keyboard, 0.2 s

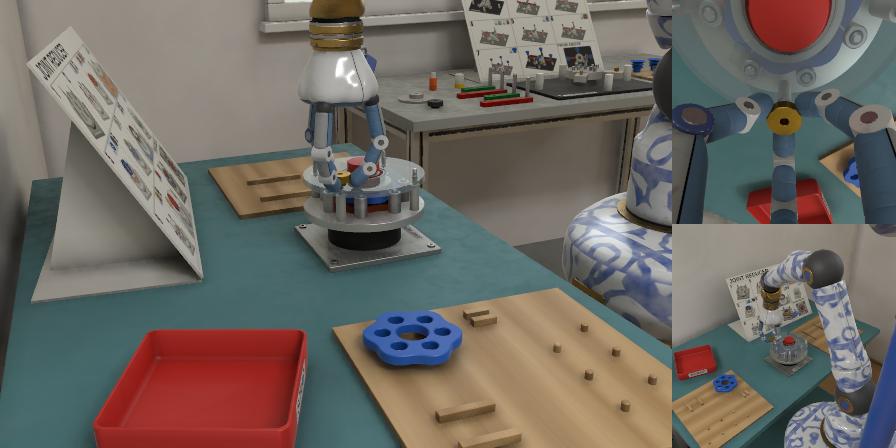R -3 249 811, 0 100 0, 59 0 -81, 20, tips 0 -18 146, 16 9 146, -16 9 146. Base. Camera 361, -1 36 93, 100 3 0

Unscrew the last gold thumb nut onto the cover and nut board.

> d1 q25 x15
